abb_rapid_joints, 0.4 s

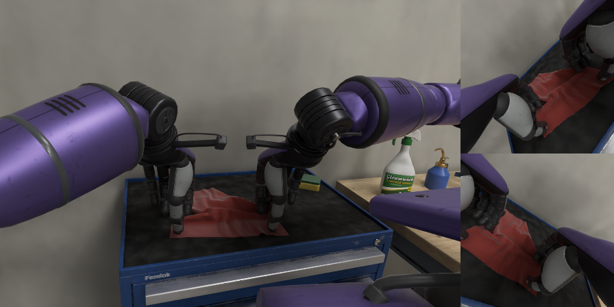R joints 104 -7 -92 92 -118 97 -73, 658 218 27, 1 3 -100, 99 -15 1, 53, tips 26 42 218, 37 121 219, 7 122 219, -22 122 213, -48 125 191. L joints 77 74 -62 121 74 -68 31, 694 447 27, -1 -3 -100, -96 29 0, 47, tips 26 -45 218, 37 -117 220, 7 -118 219, -22 -119 213, -48 -123 191. Torso joints 394. Camera 12 541 431, 90 -29 -32, -29 -96 5
T_ROB_R: MoveAbsJ [103.8,-7.4,-91.6,92.4,-117.7,97.0,-72.6], vmax, fine, tool0;
T_ROB_R: g_MoveTo 53.1;
T_ROB_R: Set_thumb [26.3,42.1,217.6];
T_ROB_R: Set_index [36.6,120.8,219.3];
T_ROB_R: Set_middle [6.9,122.2,219.3];
T_ROB_R: Set_ring [-22.0,121.8,212.6];
T_ROB_R: Set_little [-48.5,124.6,190.9];
T_ROB_L: MoveAbsJ [77.0,74.2,-62.3,121.2,74.4,-68.0,31.3], vmax, fine, tool0;
T_ROB_L: g_MoveTo 46.8;
T_ROB_L: Set_thumb [26.3,-44.6,218.3];
T_ROB_L: Set_index [36.8,-117.2,219.6];
T_ROB_L: Set_middle [7.2,-117.9,219.4];
T_ROB_L: Set_ring [-22.0,-119.0,212.7];
T_ROB_L: Set_little [-47.8,-122.6,191.4];
Set_torso [394.3];

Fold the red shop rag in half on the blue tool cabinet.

T_ROB_R: MoveAbsJ [103.5,-7.7,-91.9,92.9,-117.8,97.3,-71.7], vmax, fine, tool0;
T_ROB_R: g_MoveTo 18.2;
T_ROB_R: Set_thumb [26.0,60.4,217.7];
T_ROB_R: Set_index [36.6,104.7,219.4];
T_ROB_R: Set_middle [6.9,105.1,219.2];
T_ROB_R: Set_ring [-22.0,105.7,212.6];
T_ROB_R: Set_little [-48.6,111.1,191.0];
T_ROB_L: MoveAbsJ [76.3,75.1,-62.4,122.0,74.4,-67.2,31.4], vmax, fine, tool0;
T_ROB_L: g_MoveTo 20.0;
T_ROB_L: Set_thumb [26.3,-58.7,218.2];
T_ROB_L: Set_index [36.7,-103.1,219.7];
T_ROB_L: Set_middle [7.2,-104.1,219.7];
T_ROB_L: Set_ring [-22.0,-105.3,212.8];
T_ROB_L: Set_little [-47.8,-108.4,191.4];
